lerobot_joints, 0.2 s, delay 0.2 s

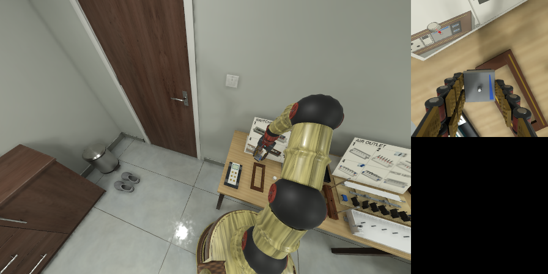R joints 28 25 26 96 1 33 24, 527 -263 897, 1 1 -100, -79 -61 -1, 44. Torso joints 255. Base. Camera 55 179 1742, 63 -7 -77, -12 -99 0
{"j1.pos": 28.2, "j2.pos": 24.8, "j3.pos": 26.0, "j4.pos": 95.6, "j5.pos": 0.9, "j6.pos": 33.2, "j7.pos": 23.6, "grip.pos": 33, "t1.pos": 255.0, "forward.pos": 0.0, "left.pos": 0.0, "turn_left.pos": 0.0}

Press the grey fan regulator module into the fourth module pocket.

{"j1.pos": 37.8, "j2.pos": 19.8, "j3.pos": 28.0, "j4.pos": 101.6, "j5.pos": 0.7, "j6.pos": 30.4, "j7.pos": -16.0, "grip.pos": 25, "t1.pos": 255.0, "forward.pos": 0.0, "left.pos": 0.0, "turn_left.pos": 0.0}
